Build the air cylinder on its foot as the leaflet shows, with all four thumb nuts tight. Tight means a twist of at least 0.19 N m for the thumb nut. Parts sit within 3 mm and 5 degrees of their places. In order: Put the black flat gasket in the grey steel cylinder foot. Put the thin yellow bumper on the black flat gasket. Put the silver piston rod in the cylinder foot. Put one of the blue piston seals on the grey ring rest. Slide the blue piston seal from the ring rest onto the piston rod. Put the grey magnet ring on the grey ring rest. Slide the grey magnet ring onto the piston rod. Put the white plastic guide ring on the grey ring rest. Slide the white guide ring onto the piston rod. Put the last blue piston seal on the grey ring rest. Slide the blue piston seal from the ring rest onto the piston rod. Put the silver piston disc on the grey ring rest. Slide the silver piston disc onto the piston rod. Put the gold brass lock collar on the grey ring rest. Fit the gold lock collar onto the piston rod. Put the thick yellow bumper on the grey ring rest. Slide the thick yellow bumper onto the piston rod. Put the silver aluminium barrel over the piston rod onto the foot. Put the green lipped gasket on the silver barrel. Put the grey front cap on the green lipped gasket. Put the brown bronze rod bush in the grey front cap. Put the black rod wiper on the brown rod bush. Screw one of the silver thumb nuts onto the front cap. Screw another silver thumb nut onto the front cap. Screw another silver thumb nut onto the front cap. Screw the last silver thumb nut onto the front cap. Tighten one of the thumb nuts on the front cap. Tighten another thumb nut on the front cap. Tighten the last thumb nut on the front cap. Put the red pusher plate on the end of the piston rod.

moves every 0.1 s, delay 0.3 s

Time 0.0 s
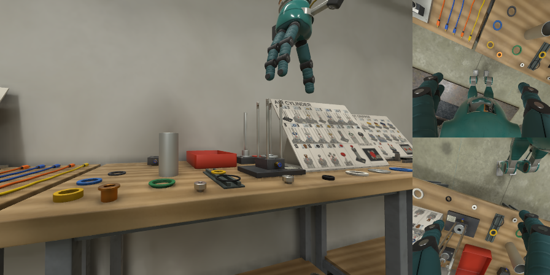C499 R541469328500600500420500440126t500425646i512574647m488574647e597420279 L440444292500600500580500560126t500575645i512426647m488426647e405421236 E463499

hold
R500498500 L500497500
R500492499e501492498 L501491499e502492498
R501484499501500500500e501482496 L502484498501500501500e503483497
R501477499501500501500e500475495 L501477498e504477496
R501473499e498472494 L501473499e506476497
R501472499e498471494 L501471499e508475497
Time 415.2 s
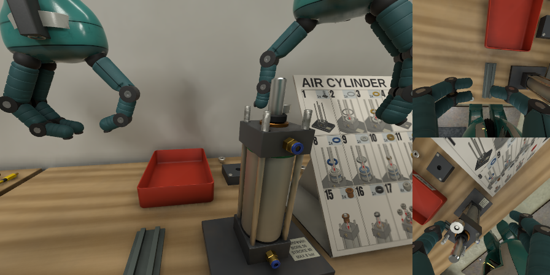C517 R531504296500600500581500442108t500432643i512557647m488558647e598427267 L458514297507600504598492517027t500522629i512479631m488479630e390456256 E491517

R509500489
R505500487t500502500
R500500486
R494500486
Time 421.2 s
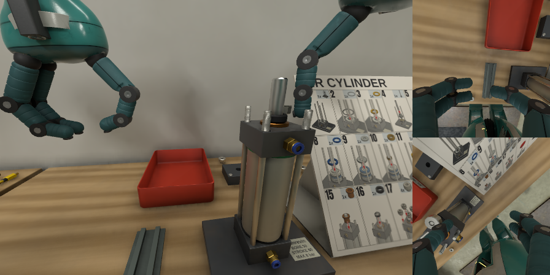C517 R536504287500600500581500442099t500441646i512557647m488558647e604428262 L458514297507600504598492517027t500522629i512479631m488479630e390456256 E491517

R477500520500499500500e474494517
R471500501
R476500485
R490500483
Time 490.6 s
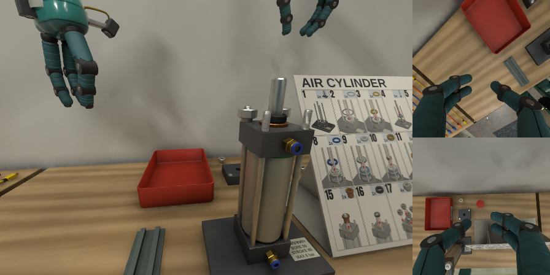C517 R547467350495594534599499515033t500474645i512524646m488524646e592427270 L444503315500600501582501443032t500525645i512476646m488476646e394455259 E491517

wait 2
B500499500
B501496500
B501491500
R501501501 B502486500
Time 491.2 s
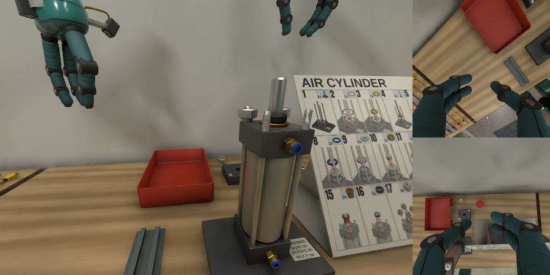C517 R547467350495594534599499515033t500474645i512524646m488524646e592427270 L444503315500600501582501443032t500525645i512476646m488476646e395455259 E491517

B503481500
B504477501
L501500501 B504474501
B504471501
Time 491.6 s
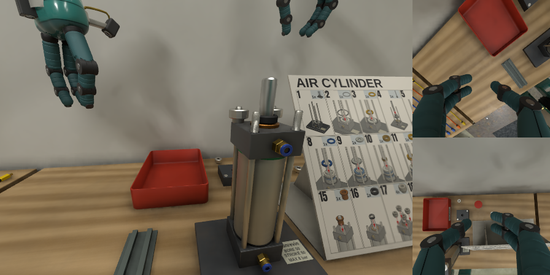C517 R547467350496594534599499515033t500474645i512524646m488524646e592427271 L444503315500600501582501443032t500525645i512476646m488476646e395455259 E491517

B505468500
B505466500
B505464500
B505463501
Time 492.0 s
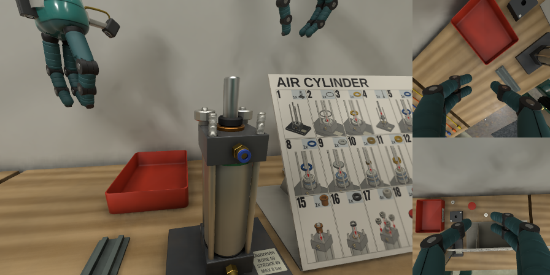C517 R547467350496594534599499515033t500474645i512524646m488524646e592427271 L444503315500600501582501443032t500525645i512476646m488476646e395455260 E491517

B506463501
B506463501
B506464501
B505465500
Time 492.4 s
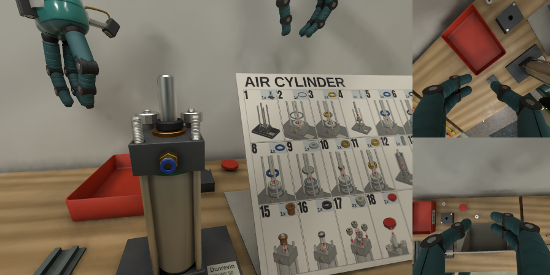C517 R547467350495594534599499515033t500474645i512524646m488524646e592427271 L444503315500600501582501443032t500525645i512476646m488476646e395455259 E491517

B505467500
B504470501
B504474501
B503477500
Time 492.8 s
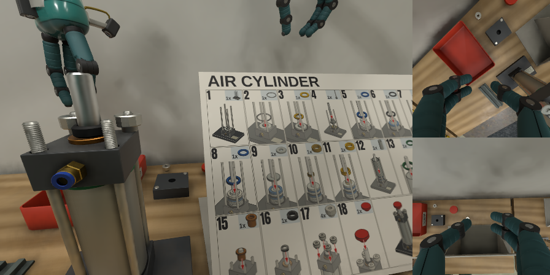C517 R547467350495594534599499515033t500474645i512524646m488524646e592427270 L444503315500600501582501443032t500525645i512476646m488476646e394455259 E491517

B503481500
B502485500
B502490500
B501495500
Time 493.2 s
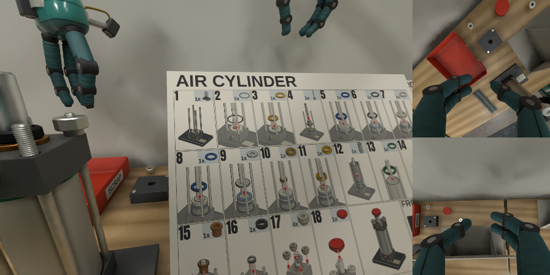C517 R547467350495594534599499515033t500474645i512524646m488524646e592427270 L444503315500600501582501443032t500525645i512476646m488476646e395455259 E491517

hold
hold
hold
hold
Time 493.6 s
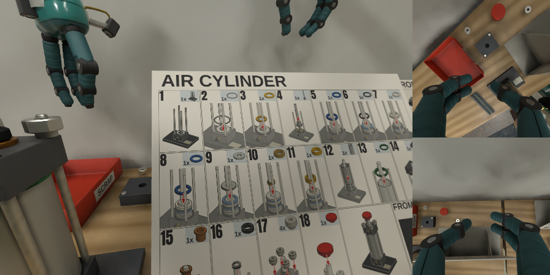C517 R547467350495594533599499515033t500474645i512524646m488524646e592427270 L444503315500600501582501443032t500525645i512476646m488476646e395455259 E491517

hold
R500504501e502506504 L500504501
R499515503498500500500e505519513 L499514501498500500500e496517508
R499527505497500500500e510533520 L499525501497500500500e492531515
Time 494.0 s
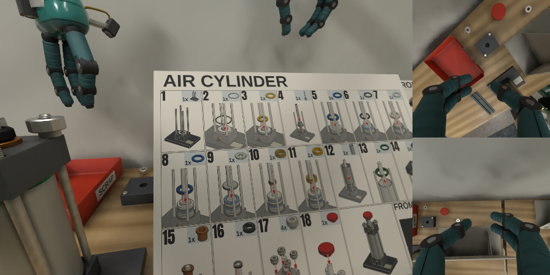C517 R547467350495594534599499515033t500474645i512524646m488524646e592427270 L444503315500600501582501443032t500525645i512476646m488476646e395455259 E491517

R500532505e514542522 L500530502e489539517
R501526501500500500500e515543518 L500526501e489538514
R501518497e511537513 L501519499e491532511
R500517497e508535512 L500517498e493530510
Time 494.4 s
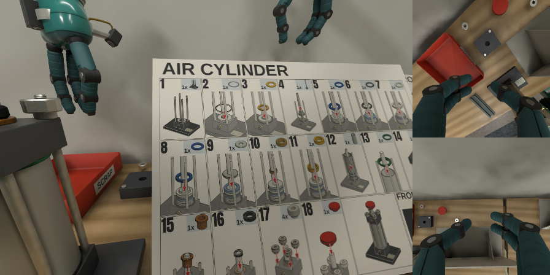C517 R546471352495595530599500516033t500474645i512524646m488524646e595432278 L444506315500600497582499443032t500525645i512476646m488476646e392459265 E491517

R500516498501500500500e505534511 L500516499e495529509
R500516499e504533510 L500516500e496528508
R500514499e503531510 L501516500501500500500e497527507
R500512498501500500500e501527508 L500513500e497523506
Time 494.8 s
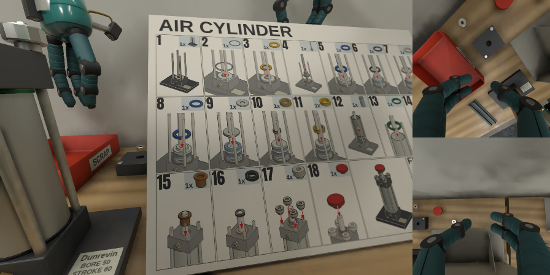C517 R546467353495595531599500516033t500474645i512524646m488524646e600436285 L443502316500600498582499443032t500525645i512476646m488476646e388461270 E491517

R501512498e501529508 L500512500e498524506
R501511498e499531510 L500511499501500500500e499526507
R500505499501500500500e497525509 Le500519505
R499499499e497513506
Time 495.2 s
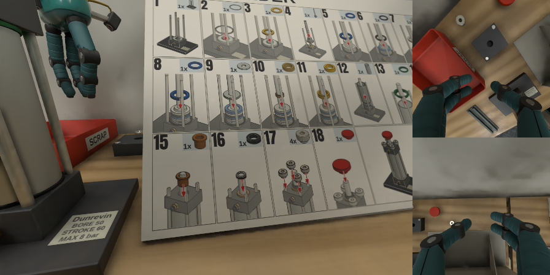C517 R546462353495594533599499516033t500474645i512524646m488524646e600439290 L443498318500600499582500443032t500525645i512476646m488476646e387462275 E491517

L500498500
hold
hold
hold
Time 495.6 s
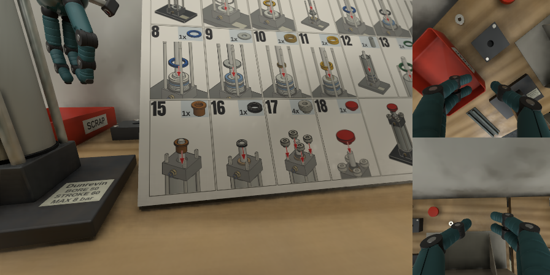C517 R546457353495594534599499516033t500474645i512524646m488524646e599440293 L443493318500600501582501443032t500525645i512476646m488476646e387461277 E491517

R500501500 L507501506502504500500t500502500i500498500m500498500e504496503
L515499513504509499500e509490506
L522498517506513498500e510486506
L525499518507515497500e510490506
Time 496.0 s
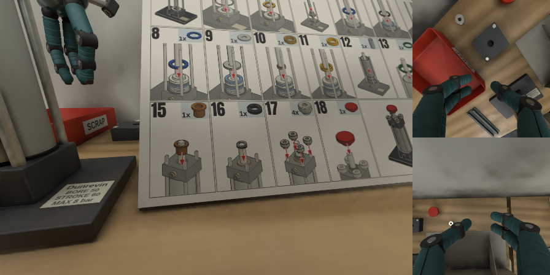C517 R546458353495594533599499516033t500474645i512524646m488524646e599440293 L444494319500600502581501441033t500525645i512476646m488476646e388461277 E491517

L528501519508518496500e512497508
L531501520509521495500
L531503518509523493500
L531505516509523492500
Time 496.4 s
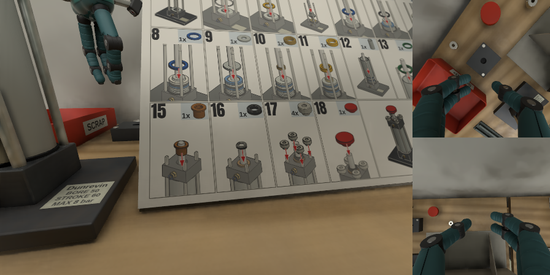C517 R546458353495594534599499516033t500474645i512524646m488524646e599440293 L455494327506599511566505425036t500527646i512474646m488474646e393457280 E491517

L531506514509523492500
L531506512508523491500e510519507
L532507511506523490500e511522507
L533508510506522490500
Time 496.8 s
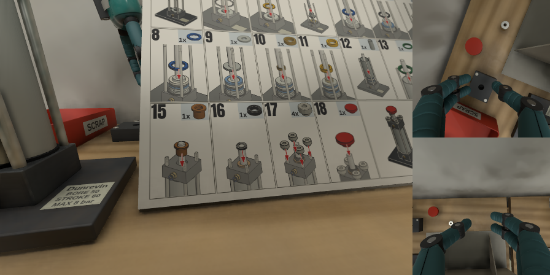C517 R546458353495594533599499516033t500474645i512524646m488524646e600441293 L469495335521596519537511408036t500527646i512474646m488474647e398461284 E491517

L534509508506522490500
L533512506504523489500
L534512505503523489500
L534512503503522489500
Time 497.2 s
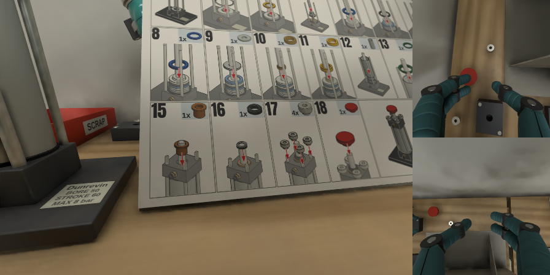C517 R546458353495594533599499515033t500474645i512524646m488524646e599440293 L484498339541590517506516401036t500527646i512474646m488474647e403470287 E491517

L531513500502521489500
L527515499500519490500
L524516498500516492500
L520518497500512494500
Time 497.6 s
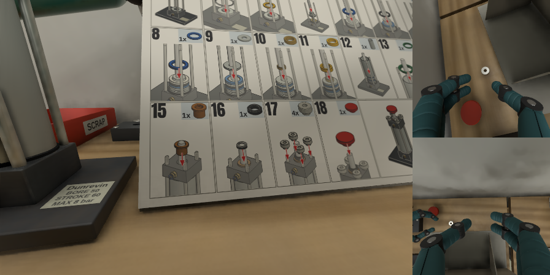C517 R546458353495594533599499515033t500474645i512524646m488524646e599440293 L499503340559581503476521405036t500527646i512474646m488474646e412478290 E491517

L512519497500508496500
L505517499500505498500
L501511500500502499500
L500504500
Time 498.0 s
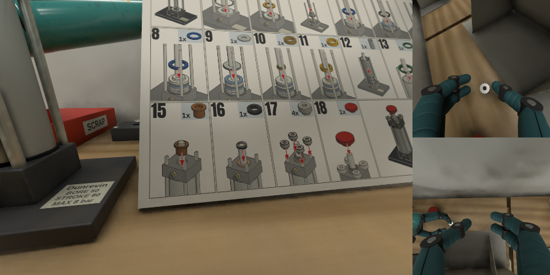C517 R546458353495594533599499515033t500474645i512524646m488524646e599440293 L508511338565575490460523411036t500527646i512474646m488474646e420484291 E491517

hold
hold
hold
hold
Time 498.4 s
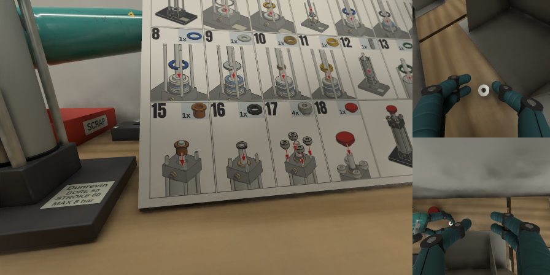C517 R546458353495594533599499516033t500474645i512524646m488524646e599440293 L508513338566574489459524412036t500527646i512474646m488474647e420486291 E491517

L500498499
L500497499
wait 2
L500505500
L500509500
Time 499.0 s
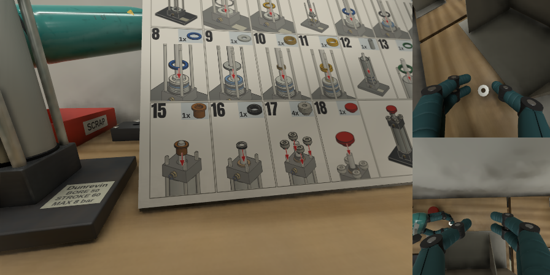C517 R546458353495594533599499516033t500474645i512524646m488524646e599440293 L508513338566574489459524412036t500527646i512474646m488474647e420486291 E491517

L500510499
L499509499
L499508499
L500507500
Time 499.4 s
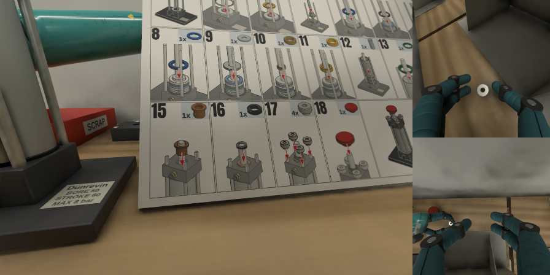C517 R546458353495594533599499515033t500474645i512524646m488524646e599440293 L508515338566574489459524412036t500527646i512474646m488474646e420487290 E491517

L501506501
L501505501
L500503500
hold
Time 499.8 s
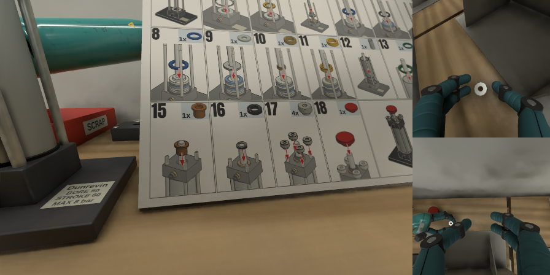C517 R546458353495594533599499516033t500474645i512524646m488524646e599440293 L508519338566574489459524412036t500527646i512474646m488474646e420489290 E491517

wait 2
Li500490500m500506501
Lt500491501
Li500490500m500506501
Lm500508500
Lt500496500m500508499
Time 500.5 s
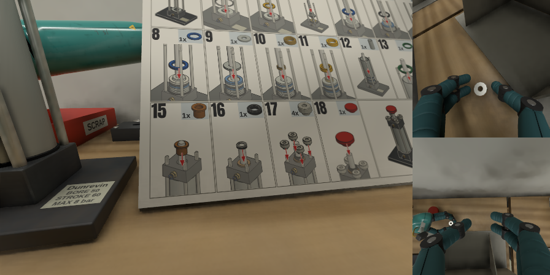C517 R546458353495594533599499516033t500474645i512524646m488524646e599441293 L508519338566574489459523412036t500526645i512470646m488476647e420489290 E491517

Lt500496500m500509499
Lt500495500m500510498
Lm500509498
hold
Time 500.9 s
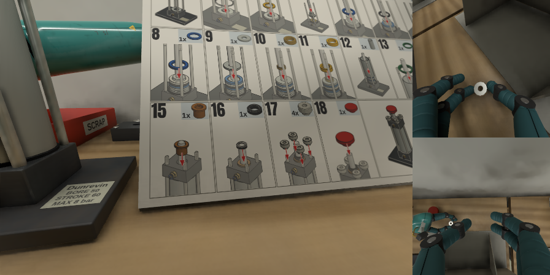C517 R546458353495594533599499516033t500474645i512524646m488524646e599441293 L508519338566574489459524412028t500518647i512463646m488483648e420489290 E491517

hold
L501497500t500496499
L500492500
L499487500
L496486500
L490487498
L485490496
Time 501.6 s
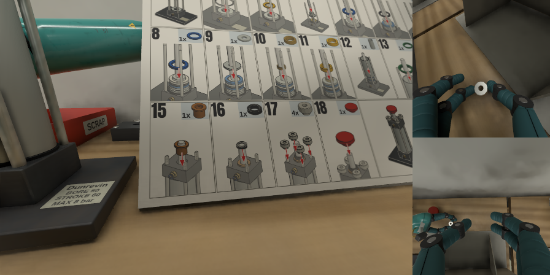C517 R546458353495594533599499516033t500474645i512524646m488524646e599440293 L508517338566574489459524412028t500518647i512463646m488483649e420488290 E491517

L482492493
L481492491
L478493490
L475494489
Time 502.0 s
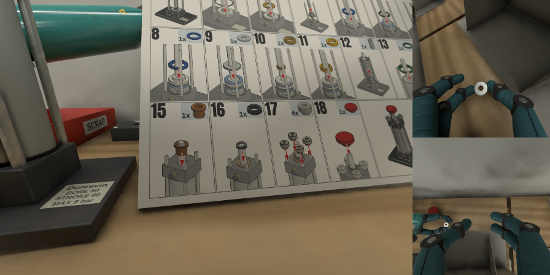C517 R546458353495594533599499516033t500474645i512524646m488524646e599440293 L503512337566574489459524412028t500518647i512463646m488483649e414486289 E491517

L472496487
L471496485
L470498483
L470498482
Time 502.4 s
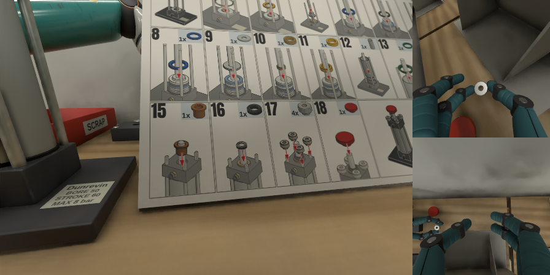C517 R546458353495594533599499516033t500474645i512524646m488524646e599440293 L493509332566574490459524412028t500518647i512463646m488483649e404486285 E491517

L471500481
L473501482
L475503483
L476503485
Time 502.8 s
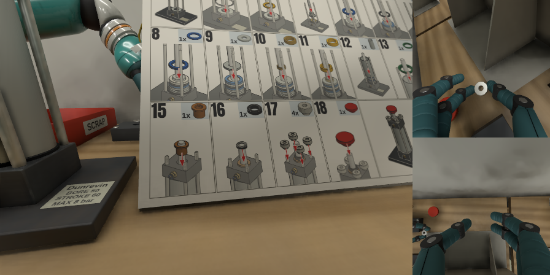C517 R546458353495594533599499516033t500474645i512524646m488524646e600440293 L480508325566574490459524412028t500518647i512462646m488483649e392488277 E491517

L478503485
L480503486
L482504487
L483504488
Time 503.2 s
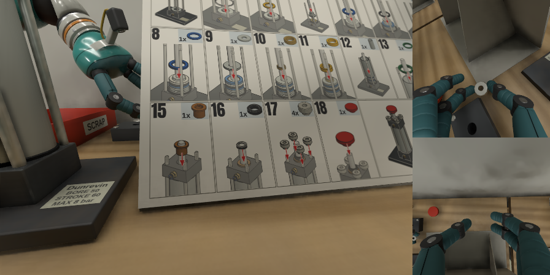C517 R546458353495594533599499516033t500474645i512524646m488524646e600440293 L469509317566574490459524412028t500518647i512462646m488483649e382488269 E491517

L484505488
L485506488
L488507489
L490507490
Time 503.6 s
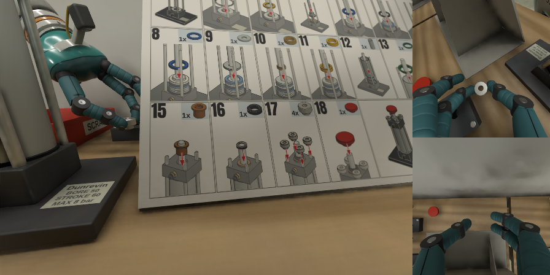C517 R546458353495594533599499516033t500474645i512524646m488524646e600440293 L461511312566574489459524412028t500518647i512462646m488483649e376489262 E491517

L492507492
L493508493
L496509496
L499510500
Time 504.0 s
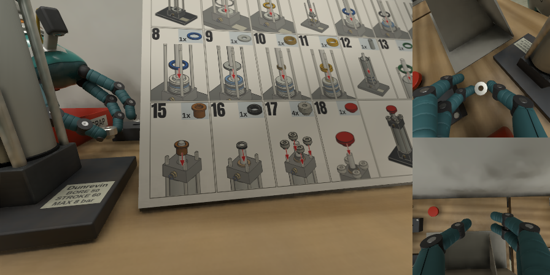C517 R546458353495594533599499516033t500474645i512524646m488524646e600440293 L456514307566574489459524412028t500518647i512462646m488483649e372489256 E491517

L500509501
L500507500
hold
L501501500
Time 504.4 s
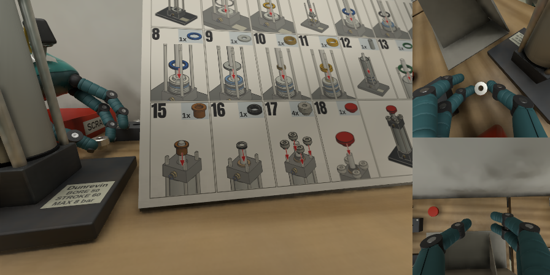C517 R546458353495594533599499516033t500474645i512524646m488524646e599440293 L454518306566574489459524412028t500518647i512462646m488483649e371491254 E491517

hold
hold
E502499
E518493
